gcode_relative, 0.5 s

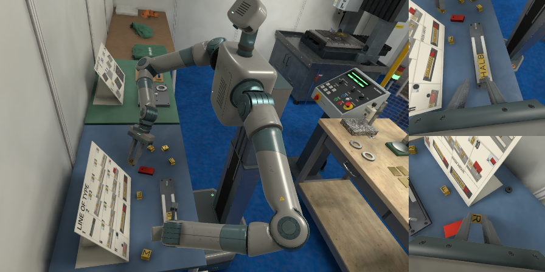R 513 -12 922, 35 34 -87, 70 -72 0, 29. L 393 410 940, -3 -50 -87, -100 5 0, 46. Camera 512 930 1910, -27 -72 -64, -96 24 14

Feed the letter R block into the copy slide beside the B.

T1 G91 G1 X-73.2 Y69.4 Z1.2 A0.2 B-0.1 C19.9 S18.5
